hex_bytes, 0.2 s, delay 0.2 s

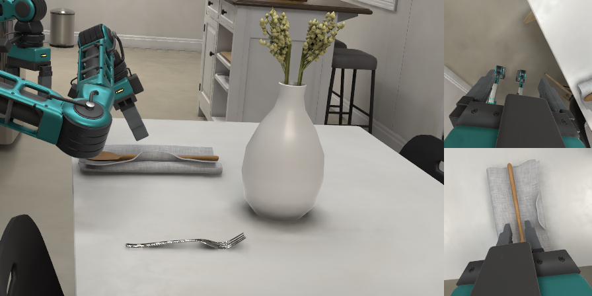R -142 412 1525, 46 88 10, 21 0 -98, 30. L -423 402 1706, 0 100 0, 82 0 -57, 94. Camera 1232, 2 27 96, 100 -8 0

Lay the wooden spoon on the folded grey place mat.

8B97EF63C800800800418800800800800800800000
